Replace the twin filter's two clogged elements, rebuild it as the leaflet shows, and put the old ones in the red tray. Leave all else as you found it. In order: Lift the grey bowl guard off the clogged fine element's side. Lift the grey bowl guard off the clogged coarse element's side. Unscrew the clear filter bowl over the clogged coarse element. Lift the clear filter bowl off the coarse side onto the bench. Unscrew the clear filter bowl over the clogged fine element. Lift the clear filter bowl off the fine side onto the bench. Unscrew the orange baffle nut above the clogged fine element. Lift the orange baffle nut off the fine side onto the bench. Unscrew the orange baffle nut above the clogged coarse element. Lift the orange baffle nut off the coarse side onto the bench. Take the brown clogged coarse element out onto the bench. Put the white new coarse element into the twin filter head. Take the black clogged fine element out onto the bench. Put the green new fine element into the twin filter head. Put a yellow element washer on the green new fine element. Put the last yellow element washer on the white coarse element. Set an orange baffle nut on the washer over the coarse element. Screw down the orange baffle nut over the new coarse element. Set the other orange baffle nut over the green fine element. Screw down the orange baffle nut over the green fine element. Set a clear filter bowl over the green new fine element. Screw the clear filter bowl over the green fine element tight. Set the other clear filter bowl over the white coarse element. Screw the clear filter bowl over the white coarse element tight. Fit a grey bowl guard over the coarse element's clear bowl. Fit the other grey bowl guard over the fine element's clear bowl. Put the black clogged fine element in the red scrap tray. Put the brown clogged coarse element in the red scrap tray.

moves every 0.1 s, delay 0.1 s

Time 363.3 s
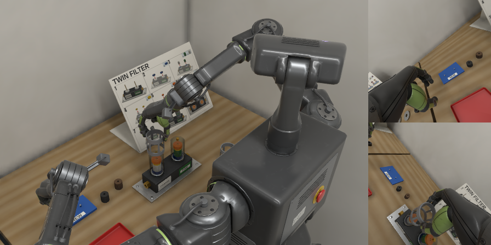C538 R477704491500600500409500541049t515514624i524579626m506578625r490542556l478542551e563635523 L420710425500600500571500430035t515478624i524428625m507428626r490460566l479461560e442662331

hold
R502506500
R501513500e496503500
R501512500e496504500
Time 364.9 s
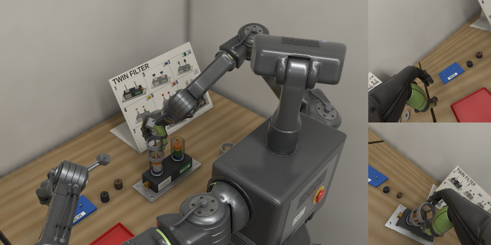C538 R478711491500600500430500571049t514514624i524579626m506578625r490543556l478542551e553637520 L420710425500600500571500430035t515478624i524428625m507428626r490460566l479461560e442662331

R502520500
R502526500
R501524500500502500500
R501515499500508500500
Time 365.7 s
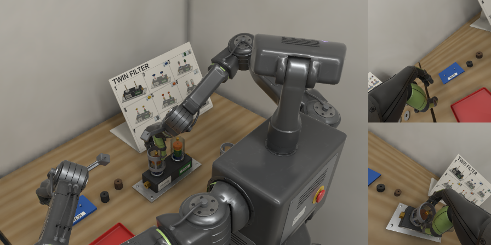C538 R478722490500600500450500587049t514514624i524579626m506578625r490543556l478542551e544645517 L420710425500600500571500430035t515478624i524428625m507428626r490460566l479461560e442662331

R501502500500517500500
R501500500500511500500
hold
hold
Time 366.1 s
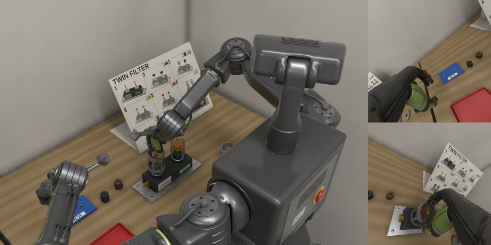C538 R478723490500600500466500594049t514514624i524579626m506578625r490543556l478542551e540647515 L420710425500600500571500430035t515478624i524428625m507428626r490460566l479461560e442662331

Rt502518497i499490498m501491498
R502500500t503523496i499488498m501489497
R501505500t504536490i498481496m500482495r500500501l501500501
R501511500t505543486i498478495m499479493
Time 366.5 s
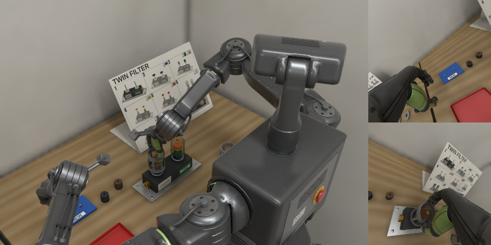C538 R478724490500600500465500594049t514514624i524579625m507578625r490543556l478542551e540647515 L420710425500600500571500430035t515478624i524428625m507428626r490460566l479461560e442662331

R501513500t505543486i498477495r499500500
R501513500t505543486m499478493
R501510500r500500499l500500499
R501507500
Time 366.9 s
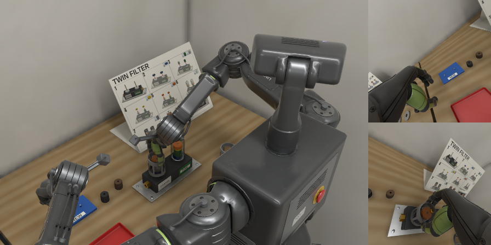C538 R478730490500600500465500594048t514515624i524578625m506577625r490543556l478542551e539651515 L420710425500600500571500430035t515478624i524428625m507428626r490460566l479461560e442662331

R501505500
R502507500
R502510500
R502512500
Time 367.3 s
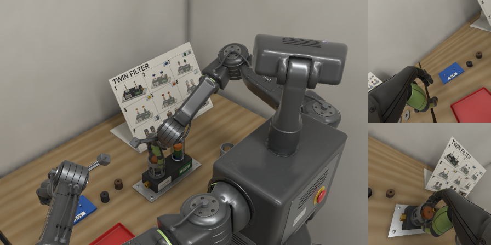C538 R478730490499600500465500594048t513515624i524578625m506577625r490543556l478542551e539651515 L420709425500600500571500430035t515478624i524428625m507428626r490460566l479461560e442662331

hold
R501511500
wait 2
R502507500
R502503500
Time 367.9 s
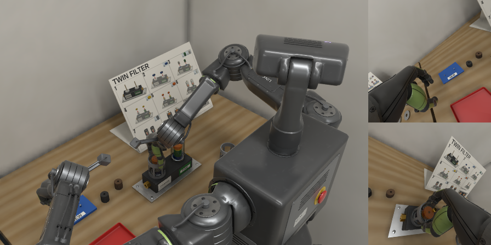C538 R478731490499600500466500594048t513515624i524578625m505577625r490543556l478542551e539652515 L420709425500600500571500430035t515478624i524428625m507428626r490460566l479461560e442662331

R501499499
R501496499
R501495499
hold
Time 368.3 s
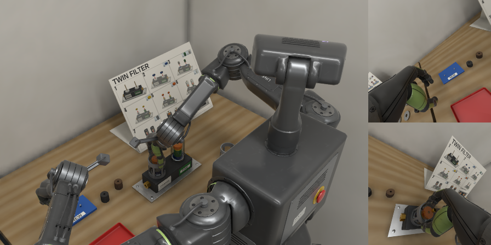C538 R478730491500600500465501594048t513514624i524578625m506577625r490543556l478542551e539651515 L419710426500600500571500430035t515478624i524428625m507428626r490460566l479461560e442662331

R501496499
hold
Rt504534491i498483497m500484495
R501498499t501512499i499494500m500494499
R501499499t500499500i500501500m500501500
R501500499t500497500i500503500m500503500
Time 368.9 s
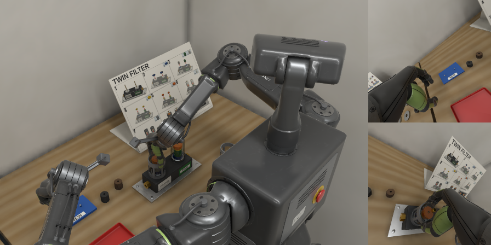C538 R478730491500600500465500594050t513514624i524579626m506578625r490543556l478542551e539651515 L420710425500600500571500430035t515478624i524428625m507428626r490460566l479461560e442662331

Rt500496500i500505500m500504500
Rt502488500i500512500m500512500r500498504l500498504
Rt502492500i500509500m501512500r500499504l500499503
Rt501497500i500502500m501505500r500498507l501498506
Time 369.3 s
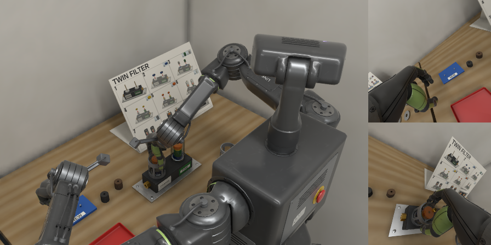C538 R477730490500600500465500594068t514505625i524588626m506587626r490542558l478541553e539651515 L420710425500600500571500430035t515478624i524428625m507428626r490460566l479461560e442662331

Rt501502500m501499500l500500503
R502499501m500497500r500499505l500500503
Rr500500502l500500502
Rr500500502
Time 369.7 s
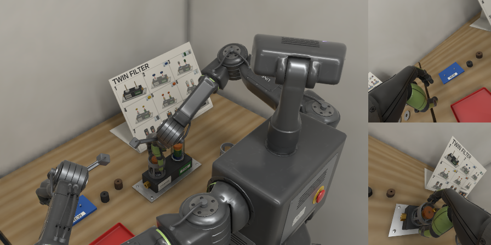C538 R478730490500600500465500594068t515505624i524588626m506588625r490540565l478540558e539651515 L420710425500600500571500430035t515478624i524428625m507428626r490460566l479461560e442662331

hold
R502497500t500491500i500509500m500509500l501500501
R502493500
R501489500
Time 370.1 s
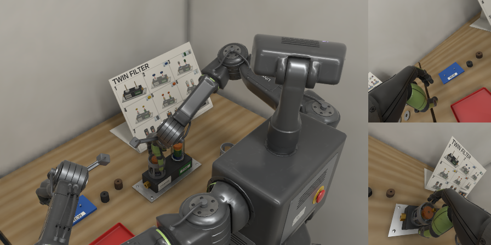C538 R478729490500600500465500594082t515498625i524595626m506595626r490540566l479540559e539651515 L420710425500600500571500430035t515478624i524428625m507428626r490460566l479461560e442662331

R501487500l500499501
R504480501500497500500e506484501
R508468503500492500500
R519467508500488500500
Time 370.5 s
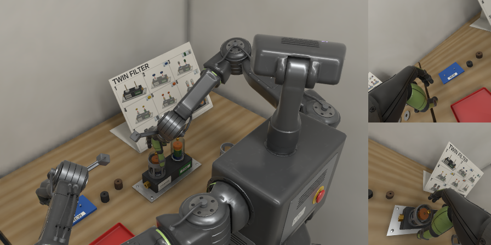C538 R479718491500600500458500591086t515496624i524597626m506597625r490540566l479539560e543644516 L419710425500600500571500430035t515478624i524428625m507428626r490460566l479461560e442662331

R535478515500486500500
R546491521500486500500
R550497523500486500500
R549500522500485500500
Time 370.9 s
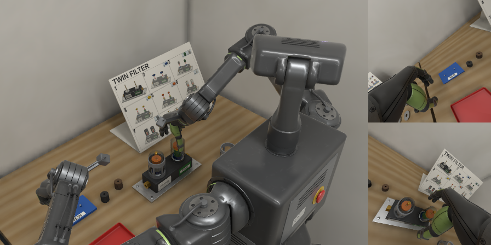C538 R496715499500600500442500582086t515496624i524597626m506597625r490540566l479539560e566640526 L420709425500600500571500430035t515478624i524428625m507428626r490460566l479461560e442662331

R549500522500485500500
R548504521500485500500
R547510521500486500500e577516498
R545518519500486500500e574526491
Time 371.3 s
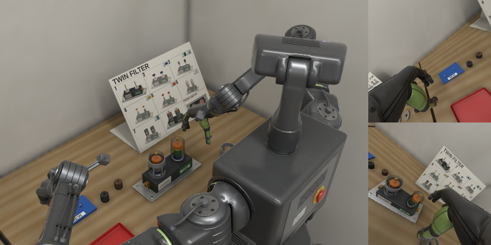C538 R518718509500600500424500565086t515496624i524597626m506597625r490540566l479539560e599645528 L420710425500600500571500430035t515478624i524428625m507428626r490460566l479461560e442662331

R543525518500485500500e573538484
R541530518500485500500e569541477
R541531520500486500500e561530471
R536530517501487499500e545518472
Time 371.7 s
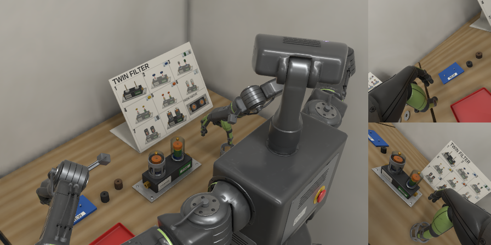C538 R534729516500600499413500549086t515496624i524597626m506597625r490540566l479539560e628660519 L420710426500600500571500430035t515478624i524428625m507428626r490460566l479461560e442662331

R526527512501489500500
R517521507500492500500
R507510503500496500500
hold
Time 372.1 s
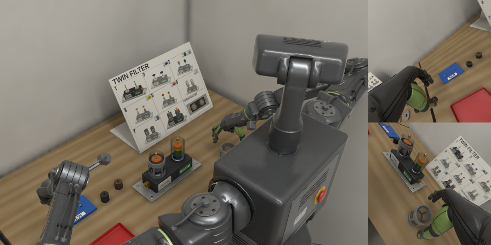C538 R541738519500600500408500538086t515496624i524597626m506597625r490540566l479539560e636662513 L420709426500600500571500430035t515478624i524428625m507428626r490460566l479461560e442662331

R500499499
hold
R500501499t500512500i500490500m500488500
R500506499
R500510499t500511500i500490500m500488500
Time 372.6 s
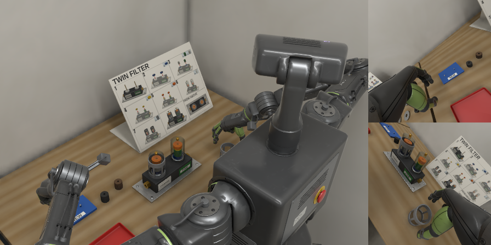C538 R541739519500600500408500538068t515505625i524589626m506588626r490540566l479539560e635662514 L420709425500600500571500430035t515478624i524428625m507428626r490460566l479461560e442662331

R500511499t500510500i500490500m500489500
R500509500t500510500i500490500m500495500
R500506500t500503500i500496500m500495500
Rt500502499m500497499
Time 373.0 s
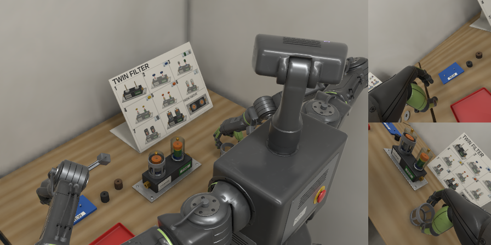C538 R541743519500600500408500538052t515512625i524580626m506579626r490540566l479539560e633663515 L420710426500600500571500430035t515478624i524428625m507428626r490460566l479461560e442662331

R501501499t501513498i499494499m500493498r500500498l500501498
Rt502523496i499489498m500490497r500500497l501500497
Rt502526496i499488498m500488497r500500497l501500497
Rt502527495i499486498m500486497r500500497l501501497
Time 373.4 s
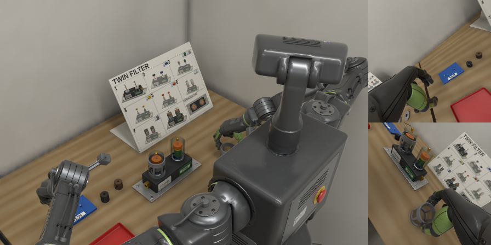C538 R541744519500600500408500538049t515514624i524579625m506578625r490540564l479539558e633663515 L420710426500600500571500430035t515478624i524428625m507428626r490460566l479461560e442662331

Rt502526495r500500497l501500497
Rt502524496i498487498m500487498r500500497l500500498
Rt502522496i498488498m500488497r500500497l500500498
Rt502520497i498489499m500489498r500501497l500500498
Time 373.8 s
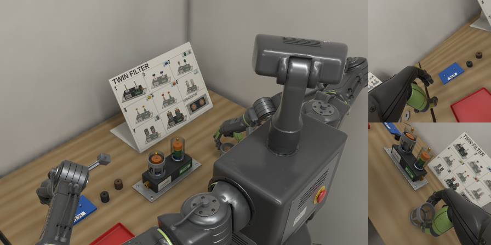C538 R541744519500600500408500538049t515514624i524578625m506577625r490540560l479539554e633663515 L420710425500600500571500430035t515478624i524428625m507428626r490460566l479461560e442662331

Rt502518498i499490499m500490498l500501498
Rt502517498i499491499m500491498r500501498
R501498499t502516498l500501499
R501494499i499492499m500492498r499501499l500501499
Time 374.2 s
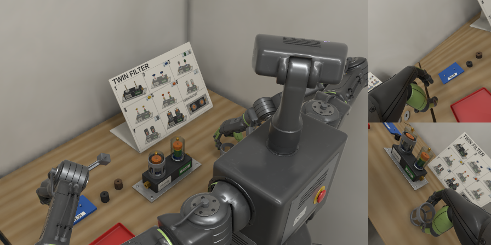C538 R541743519500600500408500538050t515513624i524578626m506577625r491541557l479541552e633663515 L420710426500600500571500430035t515478624i524428625m507428626r490460566l479461560e442662331

R497484499
R491472497r499501499l500501499
R482464495500501500500r500501499
R475462493
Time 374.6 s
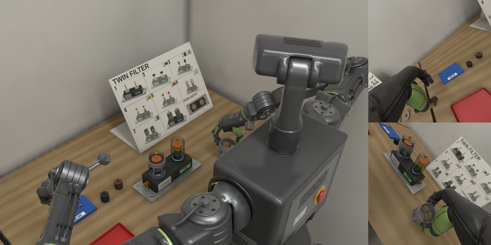C538 R536732518500600500408500539050t516513624i524578626m506577625r490542556l478542551e633661516 L420709425500600500571500430035t515478624i524428625m507428626r490460566l479461560e442662331

R470462492
R469462492
R470462492500501500500
R470461492
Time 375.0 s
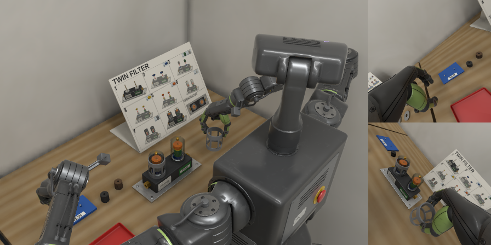C538 R524718515500600500408500540050t516513624i524578626m506577625r490542556l478542551e621656522 L420710426500600500571500430035t515478624i524428625m507428626r490460566l479461560e442662331

R469463491
R467465491
R464471490
R459481490500501501500
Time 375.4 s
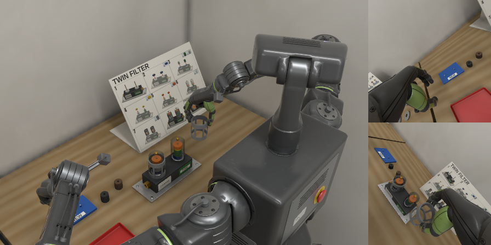C538 R507703511500600500409500540050t516513624i524578626m506577625r490542556l478542551e605648527 L420710425500600500571500430035t515478624i524428625m507428626r490460566l479461560e442662331

R461492490
R469502492
R481506494
hold
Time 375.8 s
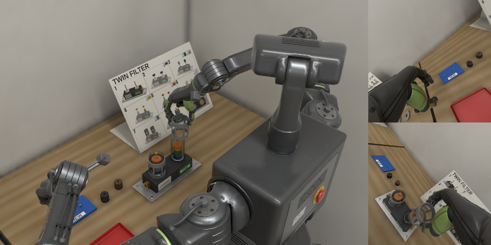C538 R495703509500600500409500541050t516513624i524578626m506577625r490542556l478542551e589645529 L419710425500600500571500430035t515478624i524428625m507428626r490460566l479461560e442662331

R501500500
hold
hold
hold
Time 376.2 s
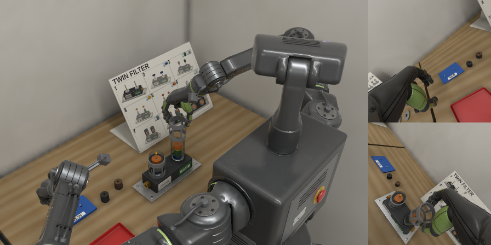C538 R495704509500600500409500541050t516513624i524578626m506577625r490542556l478542551e589645529 L420709425500600500571500430035t515478624i524428625m507428626r490460566l479461560e442662331

R500506500
R501513500
R502512500500501500500
R502507500500502500500
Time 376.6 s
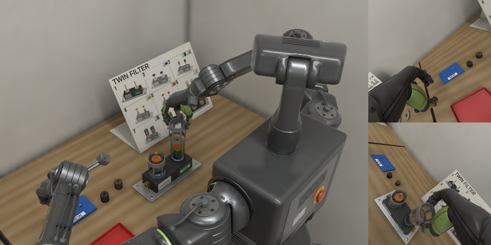C538 R495708509500600500409500542050t516513624i524578626m506577625r490542556l478542551e588647530 L420710425500600500571500430035t515478624i524428625m507428626r490460566l479461560e442662331

R501503499500507500500
R501502499500513500500
R501501500500516500500
R501501500500516500500
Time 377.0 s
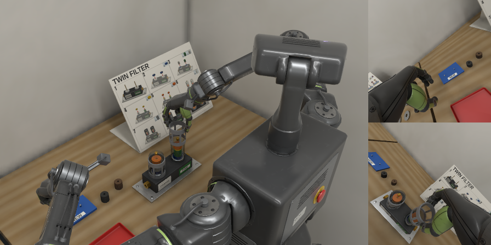C538 R495709509500600500417500556050t516513624i524578626m506577625r490542556l478542551e585648530 L420710425500600500571500430035t515478624i524428625m507428626r490460566l479461560e442662331

R501502499500516500500
R501502499500515500500
R502500500500510500500
hold
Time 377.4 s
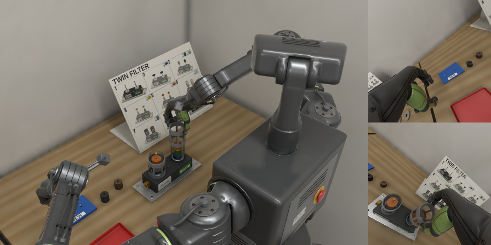C538 R495710509500600500430500571050t516513624i524578626m506577625r490542556l478542551e579648530 L420710425500600500571500430035t515478624i524428625m507428626r490460566l479461560e442662331

hold
R501499500
R501501500
R501510500e497502500
R502519500t500517498r500501500
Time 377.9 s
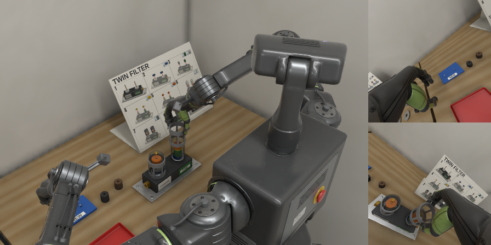C538 R495711509500600500430500571050t516513624i524578626m506577625r490542556l478542551e579648530 L420710425500600500571500430035t515478624i524428625m507428626r490460566l479461560e442662331

R502524500
R502524500500501500500
R501515500500508500500
R501506499500515500500
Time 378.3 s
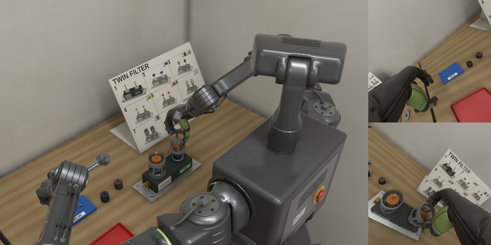C538 R495721509500600500431500573050t515513624i524578626m506577625r490543556l478542551e576653530 L420710425500600500571500430035t515478624i524428625m507428626r490460566l479461560e442662331

R501502499500518500500
R501501499501519500500
R501501499501519500500
R502502500500517500500
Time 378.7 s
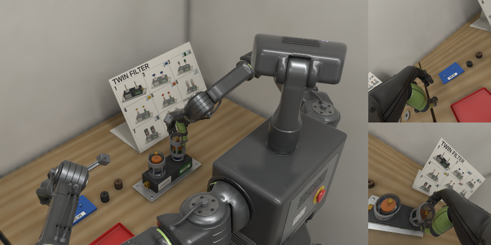C538 R495722508500600500456500590050t515513624i524578626m506577625r490543556l478542551e568654529 L420710425500600500571500430035t515478624i524428625m507428626r490460566l479461560e442662331

R502501500500511500500
hold
hold
R501504500t502521496i499489498m499490497
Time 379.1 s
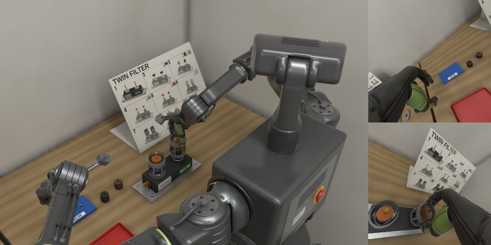C538 R495723508500600500466500594050t515513624i524578626m506577625r490543556l478542551e566655528 L420710425500600500571500430035t515478624i524428625m507428626r490460566l479461560e442662331

R501511500t503535491i498483496m499483495r500500501l500500501
R502514500t504543486i498478495m499479493
R502513500t504543486
R501510500t504543486i498477495m500478493r500500499l501500500
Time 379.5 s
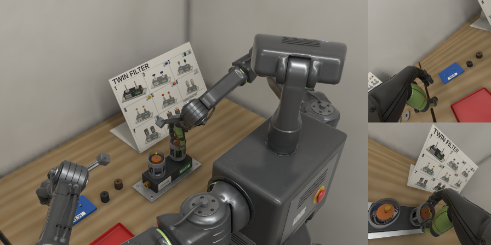C538 R495728509500600500465500594048t515515624i524578625m505577625r490543557l478542552e565658528 L420710425500600500571500430035t515478624i524428625m507428626r490460566l479461560e442662331

R501507500
R501505501
R502507501
R502510501
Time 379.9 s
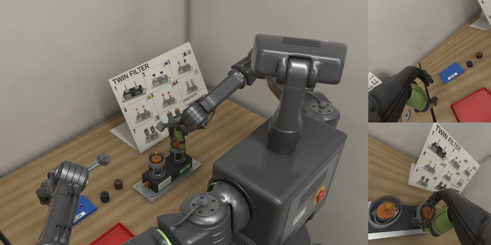C538 R495730508500600501465499594048t515514624i525578625m506576625r490543556l478542551e565659528 L420709425500600500571500430035t515478624i524428625m507428626r490460566l479461560e442662331

R502512501
hold
hold
R502506501
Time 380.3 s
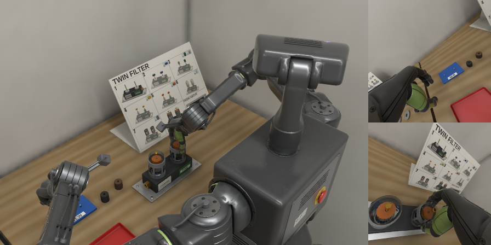C538 R495730508499600501465499594048t514514624i524577625m506576625r490543556l478542551e564659528 L420709425500600500571500430035t515478624i524428625m507428626r490460566l479461560e442662331

R502502500
R502499500
R502496500
R502495500
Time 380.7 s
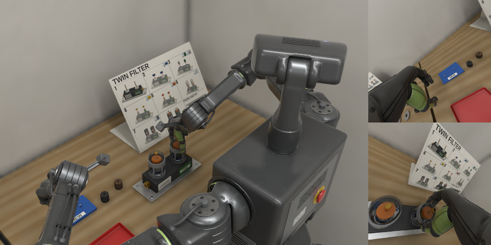C538 R495730509501600500465500594048t515514624i525577625m506576625r490543556l478542551e565659528 L419710426500600500571500430035t515478624i524428625m507428626r490460566l479461560e442662331

hold
hold
R501498500t502523496i498489498m500489497
R501499500t500499500i500499500m500499500
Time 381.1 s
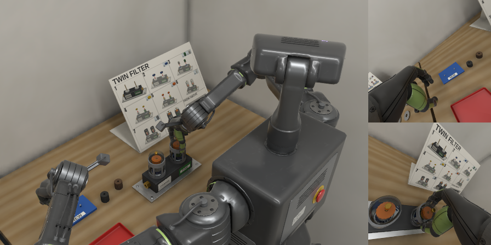C538 R495730509500600500465500594049t515513624i524578625m506576625r490543556l478542551e565659528 L420710425500600500571500430035t515478624i524428625m507428626r490460566l479461560e442662331

Rt500498500i500502500m500502500
Rt500497500i500504500m500504500
Rt500491499i500510500m500510500r500499502l500499501
Rt500490499i500511500m500511500r500498504l500500503
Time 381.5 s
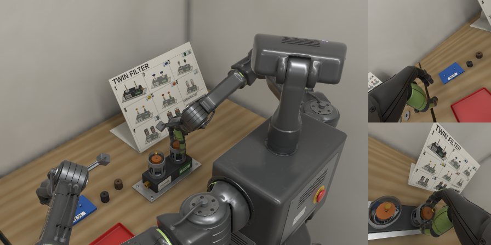C538 R495730509500600500465500594064t515506624i525585626m506584625r490542557l478541552e565659528 L420710425500600500571500430035t515478624i524428625m507428626r490460566l479461560e442662331

R502500500t500495500i499505500m500507500r500499503l500499504
Rt500501501m500502500r500499506
Rr500499505l501497504
Rr500499505l501498503
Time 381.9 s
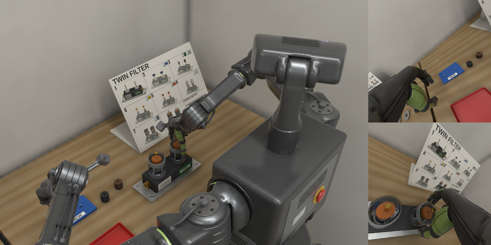C538 R495730509500600500465500594069t515504625i524588626m506588625r490540563l479540556e565659528 L420710425500600500571500430035t515478624i524428625m507428626r490460566l479461560e442662331

Rt500501500l501499503
hold
R501497500l500500501 L503504507500499500500t500510500i500490500m500490500
R501493500 L507513520500498500500
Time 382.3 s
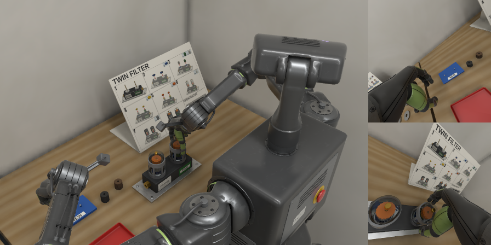C538 R495730508500600500465500594068t515505625i524588626m506588625r490540566l479539559e565659528 L420710426500600500572500430040t515480624i524426625m507425626r490460566l479461560e441662332

R501489500t500501500 L510521531500497500500
R501487501 L512526539500496500500
R503480501500498500500 L513529543500496500500e482513548
R506470502500495500500e513481502 L513530543501496501500
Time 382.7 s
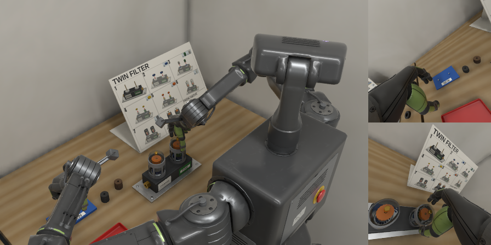C538 R495724509500600500464500593067t515506625i524588626m506588625r490540566l479539559e566656528 L424722442501600499575499434055t515488624i524418625m507418626r490460566l479461560e434667349

R515468508500493500500e527478504 L513529542501495501500
R528474517500492500500e545486506 L514530542501495500500
R538484523499491500500e559497505 L514530542500496500500
R541489526499491501500e566501501 L514529543500496501500
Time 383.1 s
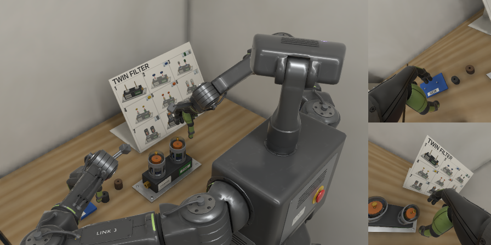C538 R508713517500600500452500588067t515506625i524588626m506588625r490540566l479539559e584649530 L430737462501600500580499439055t515488624i524418625m507418626r490460566l479461560e431675370

R542492527500491500500 L512529538500496501500
R541492526500491500500 L509528528501496501500
R540492525500491500500 L505521516
R540492524500491500500 L502510505501499500500
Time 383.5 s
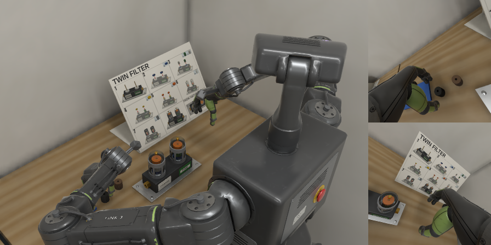C538 R525710528500600500441500581067t515506625i524588626m506588625r490540566l479539559e613653526 L434748473500600500582500443055t515488624i524418625m507418626r490460566l479461560e434683385

R541492524500491500500
R541492525501491500500 L500498498500500500500
R536496523501491499500
R528503518500493499500
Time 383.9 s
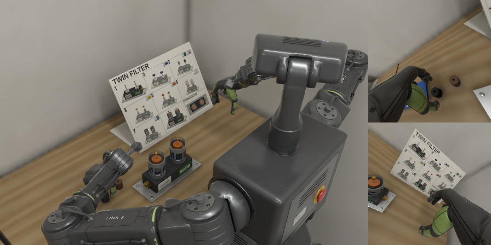C538 R540708538500600500432500573067t515506625i524588626m506588625r490540566l479539559e634659514 L434748473500600500582500443055t515488624i524418625m507418626r490460566l479461560e434683386

R517505511500495500500
R507503504
hold
hold
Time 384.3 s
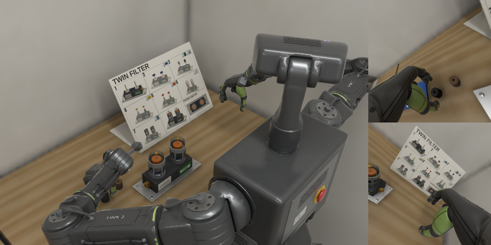C538 R544710541500600500429500570067t515506625i524588626m506588625r490540566l479539559e639661511 L434748473500600500582500443055t515488624i524418625m507418626r490460566l479461560e434683386

L500499499
hold
hold
R500498497
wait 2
